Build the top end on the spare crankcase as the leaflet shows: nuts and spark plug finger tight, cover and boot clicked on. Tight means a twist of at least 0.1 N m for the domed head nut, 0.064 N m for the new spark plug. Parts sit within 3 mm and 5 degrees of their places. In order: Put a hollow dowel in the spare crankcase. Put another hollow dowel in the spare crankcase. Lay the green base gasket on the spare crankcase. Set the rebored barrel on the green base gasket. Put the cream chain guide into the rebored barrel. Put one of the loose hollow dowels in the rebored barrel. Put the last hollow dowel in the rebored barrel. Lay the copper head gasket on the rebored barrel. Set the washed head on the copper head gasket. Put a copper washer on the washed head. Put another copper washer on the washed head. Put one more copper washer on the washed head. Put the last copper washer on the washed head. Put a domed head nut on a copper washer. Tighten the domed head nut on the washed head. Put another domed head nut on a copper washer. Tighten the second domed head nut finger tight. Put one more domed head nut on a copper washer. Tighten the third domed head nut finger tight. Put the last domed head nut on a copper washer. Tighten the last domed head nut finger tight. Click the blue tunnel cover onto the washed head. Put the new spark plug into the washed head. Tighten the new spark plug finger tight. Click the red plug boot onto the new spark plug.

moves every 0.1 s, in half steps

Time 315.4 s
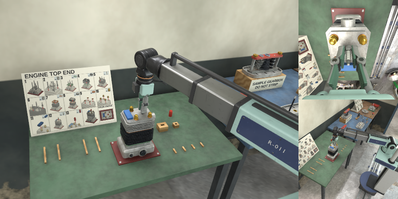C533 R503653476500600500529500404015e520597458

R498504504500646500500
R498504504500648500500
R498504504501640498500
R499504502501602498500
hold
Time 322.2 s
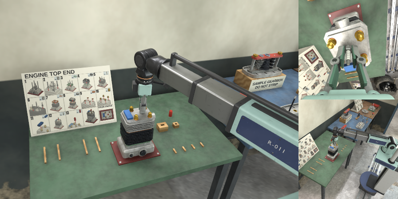C533 R503654476500600500501500400015e520598458

R503500503501646498500
R501500503500604500500
R502500501500558500500
hold
hold
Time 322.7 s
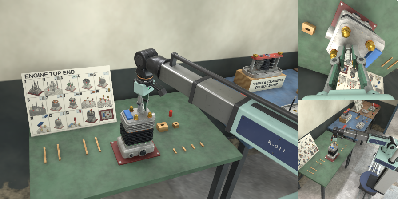C533 R503654477500600500438500421015e520598458

hold
hold
R502500501501500498515
R502500501501500498507
hold
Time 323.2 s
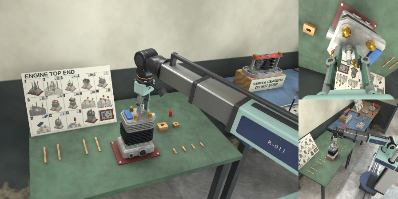C533 R503654477500600500438500422029e520598458

hold
hold
hold
R498500499500474500500
R498500499500428500500
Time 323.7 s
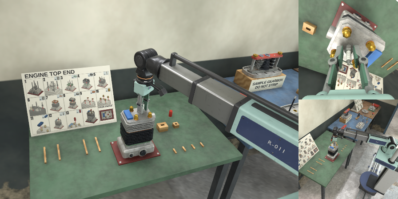C533 R503654477500600500440500420022e520598458

R498500499500384500500
R500500500500360500500
R500500500500350500500
R500500500500348500500
R500500500500348500500
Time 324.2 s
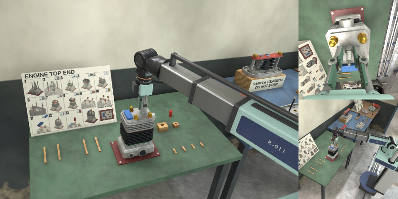C533 R503654477500600500538500408022e520598458

R501500498500348500500
R501500498498348499500
R503500499498348499500
R502500501500348500500
R502500501500348500500
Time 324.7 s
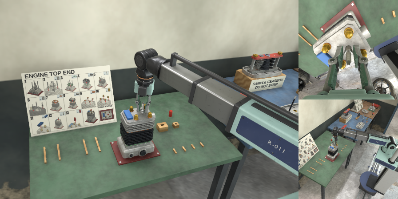C533 R503654477500600500600500491022e520598458

R500500500500346500500
R500500500500346500500
R500500500500348500500
R500500500500348500500
R499500502500348500500
